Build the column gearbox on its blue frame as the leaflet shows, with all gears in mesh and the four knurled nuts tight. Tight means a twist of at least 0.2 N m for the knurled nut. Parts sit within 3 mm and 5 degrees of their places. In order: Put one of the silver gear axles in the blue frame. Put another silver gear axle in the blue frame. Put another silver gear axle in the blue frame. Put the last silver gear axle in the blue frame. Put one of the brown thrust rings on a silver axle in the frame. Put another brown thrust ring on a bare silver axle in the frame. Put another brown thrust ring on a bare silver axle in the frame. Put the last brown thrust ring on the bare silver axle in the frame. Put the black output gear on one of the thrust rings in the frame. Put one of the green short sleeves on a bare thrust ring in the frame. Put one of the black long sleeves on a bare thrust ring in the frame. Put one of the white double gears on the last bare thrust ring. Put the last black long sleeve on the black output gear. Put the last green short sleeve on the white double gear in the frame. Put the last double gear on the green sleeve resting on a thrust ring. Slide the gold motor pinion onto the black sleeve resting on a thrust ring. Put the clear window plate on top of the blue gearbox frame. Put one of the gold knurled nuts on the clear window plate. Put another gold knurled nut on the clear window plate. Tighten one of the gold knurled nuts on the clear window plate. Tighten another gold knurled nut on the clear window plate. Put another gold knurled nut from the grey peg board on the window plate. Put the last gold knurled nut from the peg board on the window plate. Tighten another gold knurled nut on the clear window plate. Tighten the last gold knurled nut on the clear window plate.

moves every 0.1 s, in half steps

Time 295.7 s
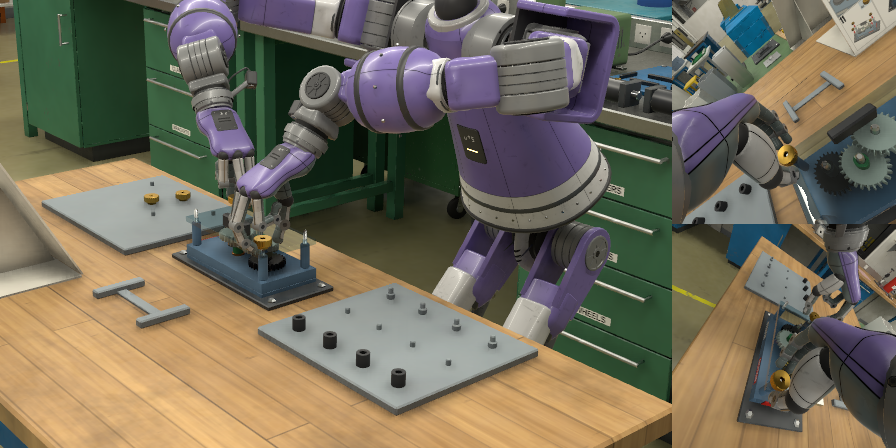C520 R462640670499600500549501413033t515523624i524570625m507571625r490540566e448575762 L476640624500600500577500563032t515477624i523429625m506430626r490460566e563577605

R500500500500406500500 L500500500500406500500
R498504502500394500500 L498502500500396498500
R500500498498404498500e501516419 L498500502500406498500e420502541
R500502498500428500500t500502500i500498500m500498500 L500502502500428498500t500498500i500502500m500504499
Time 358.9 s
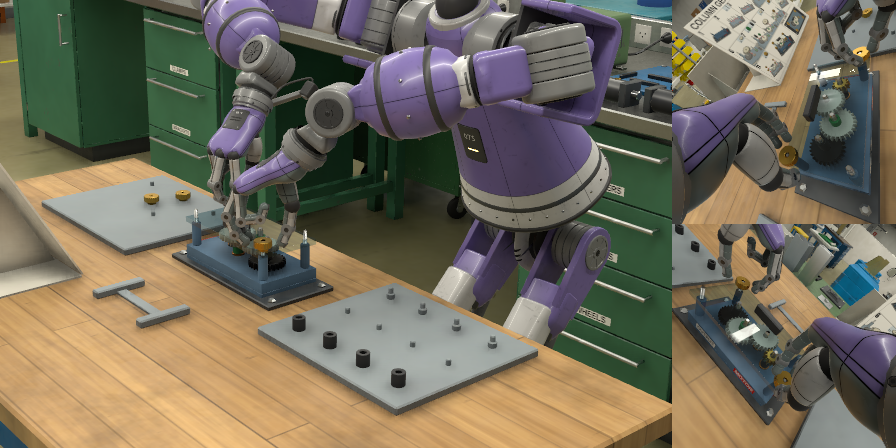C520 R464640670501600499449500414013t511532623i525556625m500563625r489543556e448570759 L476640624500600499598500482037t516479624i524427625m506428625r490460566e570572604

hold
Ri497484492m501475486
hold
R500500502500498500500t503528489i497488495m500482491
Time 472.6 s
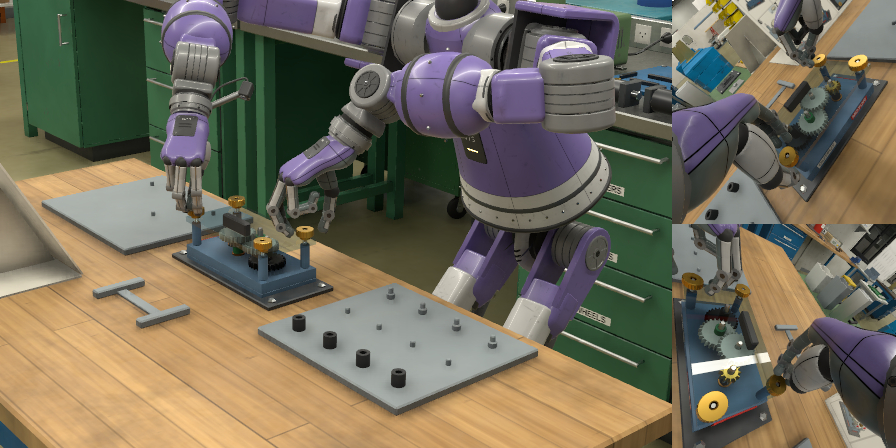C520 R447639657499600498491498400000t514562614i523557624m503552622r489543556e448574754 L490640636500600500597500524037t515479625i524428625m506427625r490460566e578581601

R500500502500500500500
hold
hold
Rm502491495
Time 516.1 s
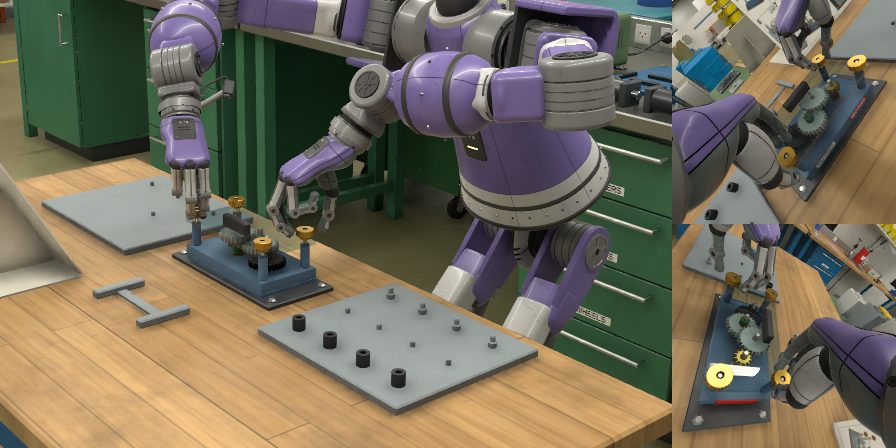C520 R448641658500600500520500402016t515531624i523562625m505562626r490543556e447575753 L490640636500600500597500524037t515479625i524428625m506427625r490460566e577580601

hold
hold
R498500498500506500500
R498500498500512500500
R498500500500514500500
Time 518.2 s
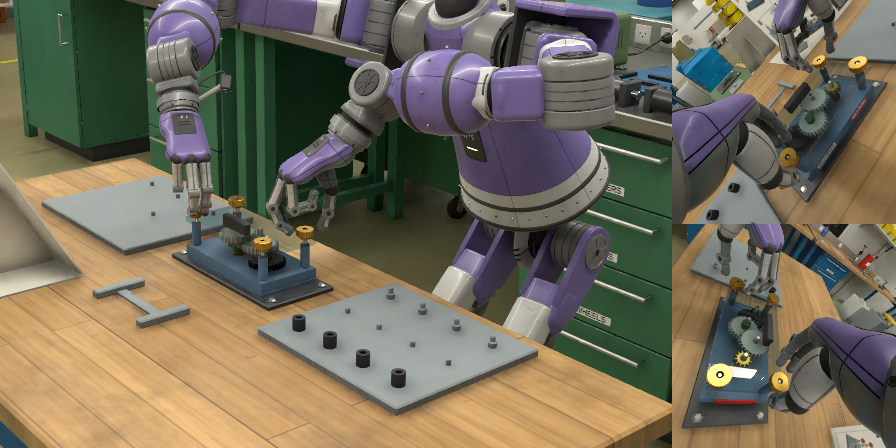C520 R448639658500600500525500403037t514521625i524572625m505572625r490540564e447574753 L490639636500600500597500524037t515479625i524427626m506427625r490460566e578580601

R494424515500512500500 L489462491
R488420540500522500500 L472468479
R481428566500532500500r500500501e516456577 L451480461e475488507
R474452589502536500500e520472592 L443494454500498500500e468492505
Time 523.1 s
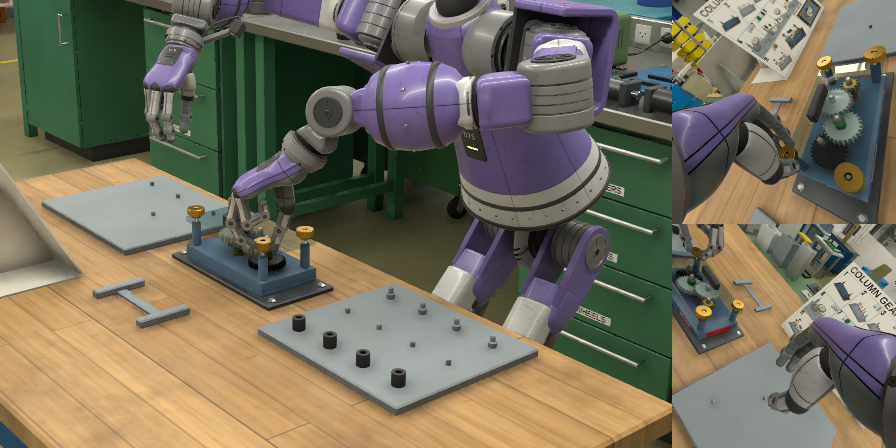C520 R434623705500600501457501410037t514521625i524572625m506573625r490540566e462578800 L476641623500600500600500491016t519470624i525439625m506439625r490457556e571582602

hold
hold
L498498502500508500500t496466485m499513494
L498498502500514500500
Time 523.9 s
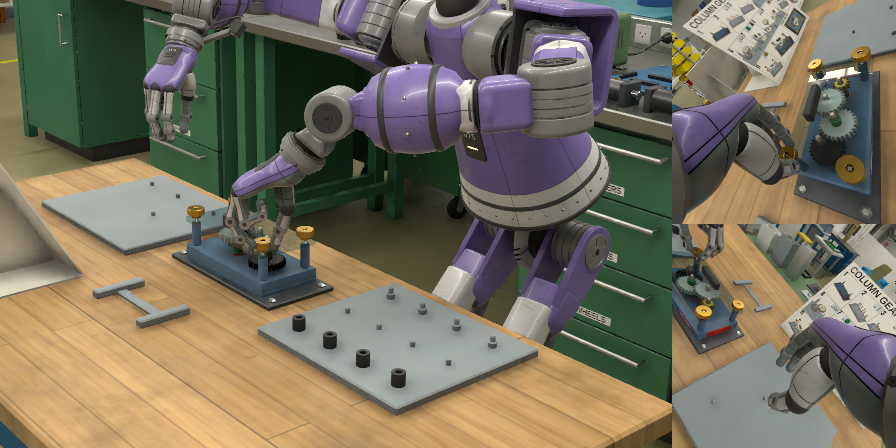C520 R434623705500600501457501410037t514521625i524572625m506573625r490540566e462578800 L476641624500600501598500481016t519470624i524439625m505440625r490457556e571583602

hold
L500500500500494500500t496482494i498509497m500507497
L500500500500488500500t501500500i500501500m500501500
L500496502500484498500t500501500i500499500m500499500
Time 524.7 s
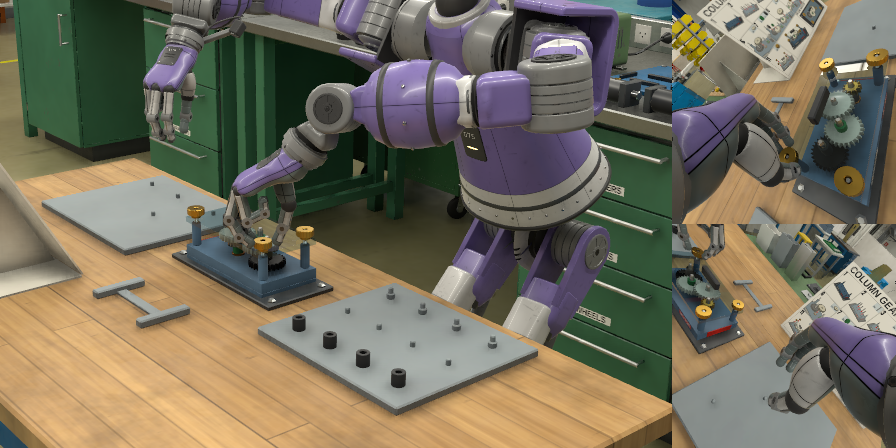C520 R434623705500600501457501410037t514521625i524572625m506573625r490540566e462578800 L475640624500600501600500494024t519474624i525435625m505436625r490457556e571582602

Lt497508500i499491500m501489500r500501505
Lt497502500i499496500m501495500r500501505
L500494500t498501500i499497500m501497500r500501505
L500482500t499505500i500494500m501495500r500501505e498482502
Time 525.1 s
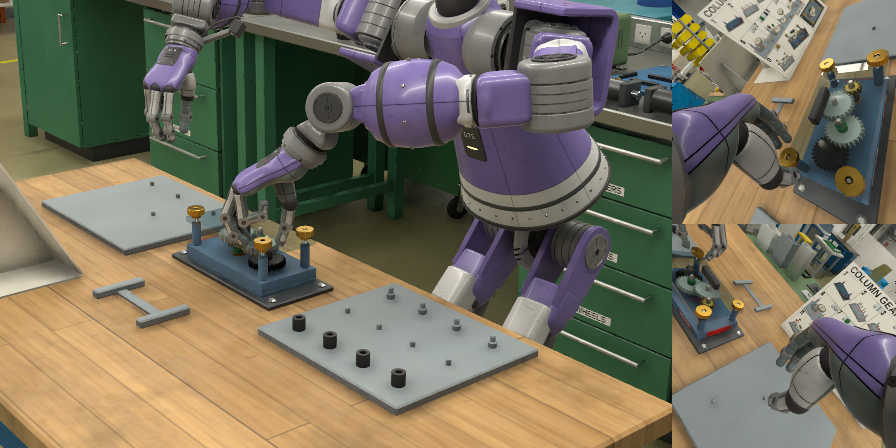C520 R434623705500600501457501410037t514521625i524572625m506573625r490540566e462578800 L475639624500600501600500494035t516479625i524428625m506428625r490459562e571581602

L504462500r500501504e504474502
L508442497500498500500
L523434487500494500500
L540426478500492500500
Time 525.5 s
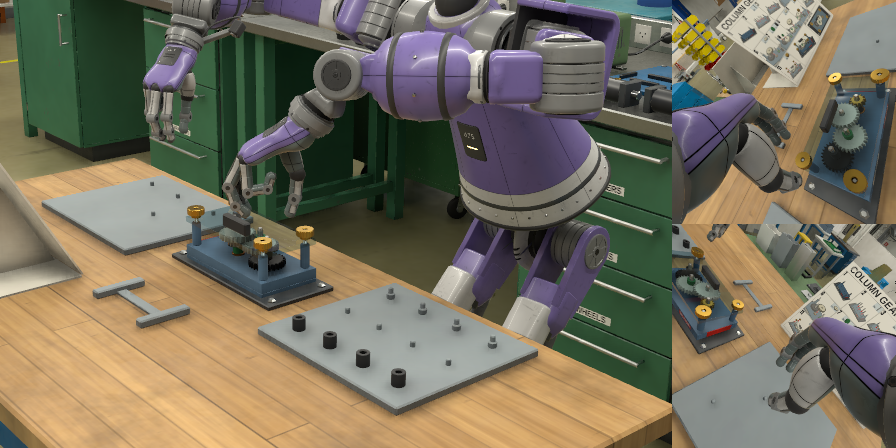C520 R434623705500600501457501410037t514521625i524572625m506573625r490540566e462578800 L479627622500600500600500497047t515484624i524422625m507423625r490460566e574576602

L561440469500490500500
L576456461500486500500
L584478457500482498500
L587490452500480498500e589506506
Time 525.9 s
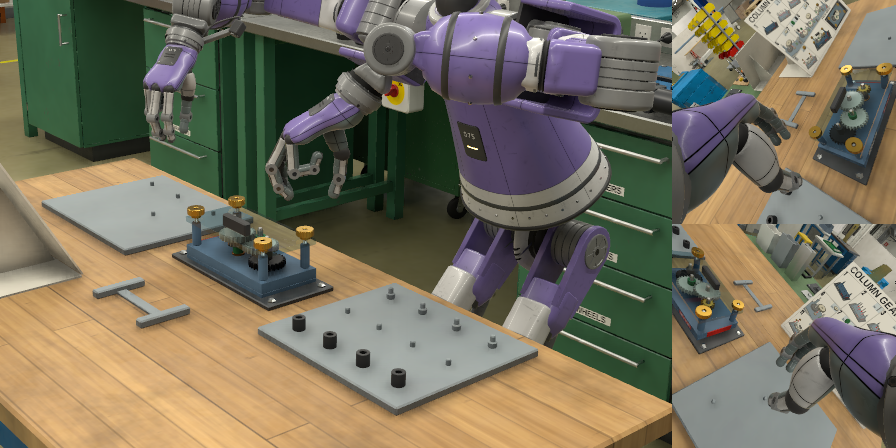C520 R434623705500600501457501410037t514521625i524572625m506573625r490540566e462578800 L495618613500600500600500508047t515484624i524422625m507423625r490460566e591575602

L590498454500480498500e592510512
L590502454500482500500e591514518
L582512457500484498500e581522519
L570514462500486498500
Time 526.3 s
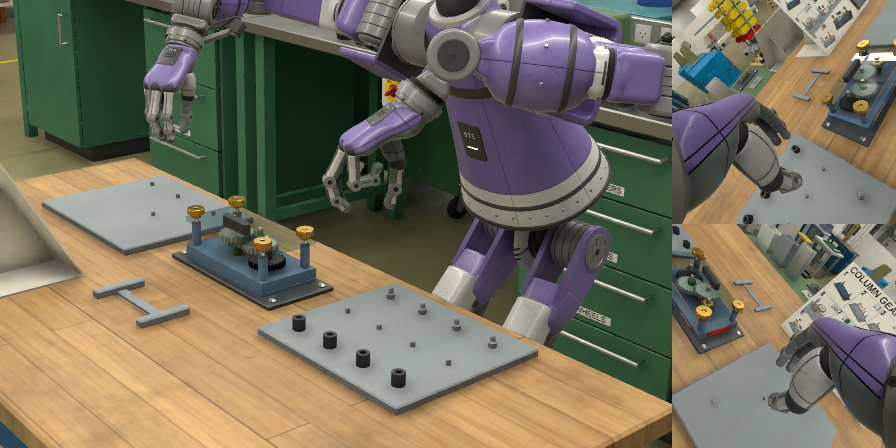C520 R434623705500600501457501410037t514521625i524572625m506573625r490540566e462578800 L514620604500600500598500521047t515484624i524422625m507423625r490460566e610578605

L551520472500490498500
L529520485
L511514495500498500500
L504506498
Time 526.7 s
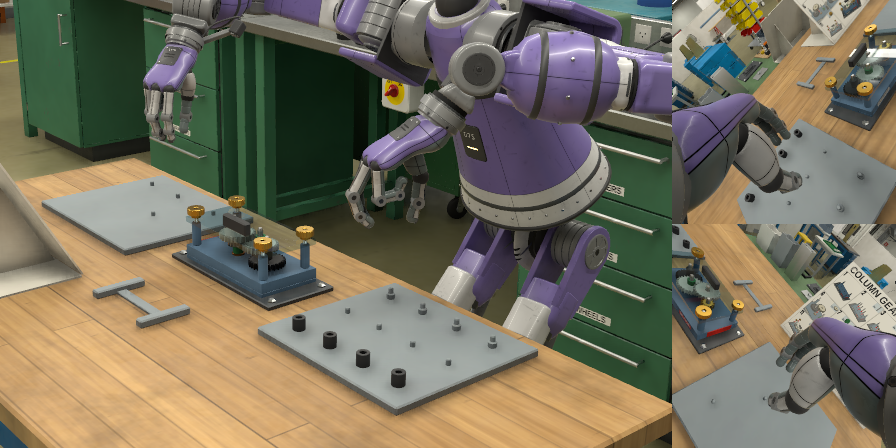C520 R434623705500600501457501410037t514521625i524572625m506573625r490540566e462578800 L519623601500600500597501525047t515484624i524422625m507423625r490460566e617581608

hold
hold
hold
hold
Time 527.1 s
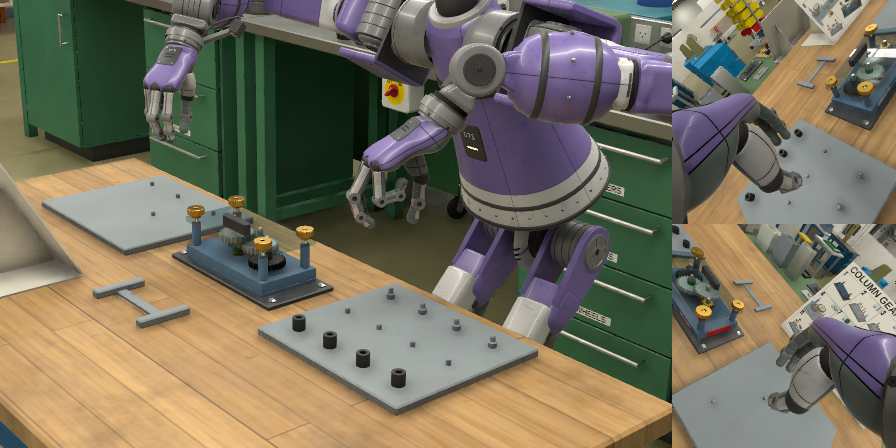C520 R434623705500600501457501410037t514521625i524572625m506573625r490540566e462578800 L519623601500600500597500525047t515484624i524422625m507423625r490460566e617581608

hold
hold
hold
hold
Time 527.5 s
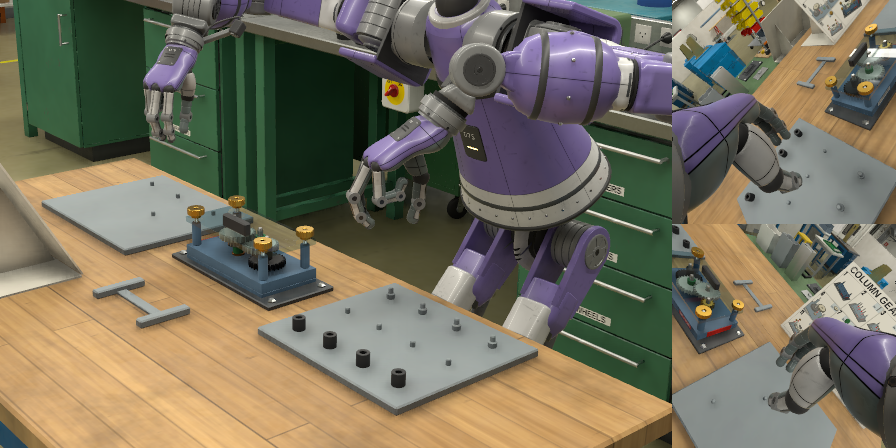C520 R434623705500600501457501410037t514521625i524572625m506573625r490540566e462578800 L519623601500600500597500525047t515484624i524422625m507423625r490460566e617581608

done
